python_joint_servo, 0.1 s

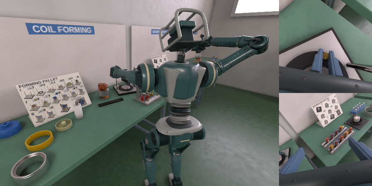R joints 33 138 -4 133 -79 34 48, 402 -321 445, 89 0 -47, 1 -100 0, 110. L joints 83 32 -102 56 -82 39 -6, 698 219 51, 51 -27 -82, -47 -88 0, 14. Torso joints 365. Base. Camera -675 419 599, 88 -21 -43, -23 -97 2
right.servo_j([0.580, 2.401, -0.067, 2.327, -1.371, 0.599, 0.845])
right.gripper.move(0.110)
left.servo_j([1.450, 0.556, -1.777, 0.976, -1.438, 0.677, -0.105])
left.gripper.move(0.014)
torso.move(0.365)
base.move(0.000, 0.000, 0.000)

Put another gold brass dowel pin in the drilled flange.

left.servo_j([1.446, 0.555, -1.777, 0.973, -1.438, 0.674, -0.107])
left.gripper.move(0.029)
